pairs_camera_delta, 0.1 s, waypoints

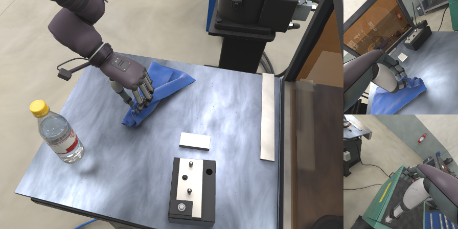R -173 556 -159, 2 56 83, 97 18 -15, 114, tips 15 -24 137, 21 109 141, 4 109 141, -13 110 136, -28 111 118. L -92 -21 714, 22 62 75, -87 -23 44, 1, tips 14 -30 140, 21 -46 142, 4 -45 142, -13 -42 136, -27 -45 121. Camera 639, -2 -56 -83

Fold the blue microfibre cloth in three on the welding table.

R: position x=+0 y=+0 z=+0 rotation rx=+0.0 ry=+0.0 rz=+0.0 | L: position x=+0 y=+0 z=-1 rotation rx=+0.0 ry=+0.1 rz=+0.3 grip=-1 thumb thumb_x=+2 thumb_y=-19 thumb_z=-6 index index_x=-2 index_y=+11 index_z=-5 middle middle_x=+1 middle_y=+6 middle_z=-3 ring ring_x=+0 ring_y=+0 ring_z=+0
